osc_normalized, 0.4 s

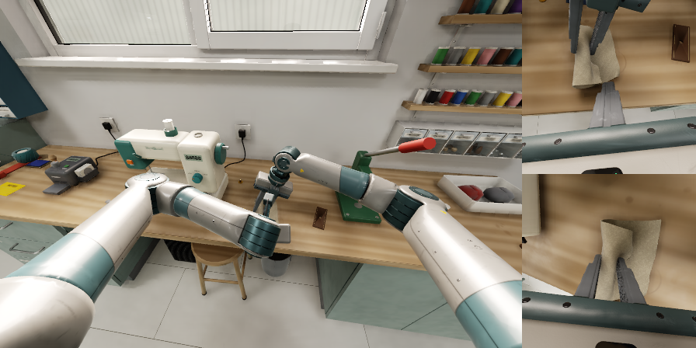R 627 70 35, -2 34 -94, 3 -94 -34, 29. L 518 23 56, 61 -5 -79, 3 -100 9, 0. Base. Camera 142 10 588, 79 9 -61, 11 -99 0

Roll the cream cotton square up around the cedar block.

[-0.006, 0.092, -0.057, -0.385, -0.018, 0.003, 0.62, 0.193, -0.105, -0.072, 0.088, -0.146, 0.003, 1.00, 0.000, 0.000, 0.000]
